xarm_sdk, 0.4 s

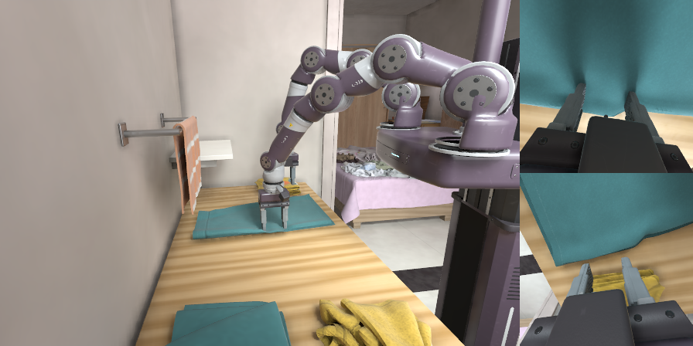R 431 -349 864, 0 0 -100, 96 26 0, 45. L 465 -75 797, 0 0 -100, -96 -26 0, 60. Base. Camera 405 776 1212, 12 -96 -26, -99 -11 -3
right.set_servo_cartesian([430.8, -348.8, 864.2, -179.8, -0.1, 105.2])
right.set_gripper_position(404)
left.set_servo_cartesian([464.7, -75.2, 797.0, 179.8, 0.2, -74.7])
left.set_gripper_position(538)
base.move(0.0, 0.0, 0.0)

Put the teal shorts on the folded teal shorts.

right.set_servo_cartesian([437.9, -342.9, 870.4, -179.9, -0.3, 105.2])
left.set_servo_cartesian([464.4, -75.5, 795.0, 179.7, 0.1, -74.8])
base.move(0.1, -0.2, 0.0)
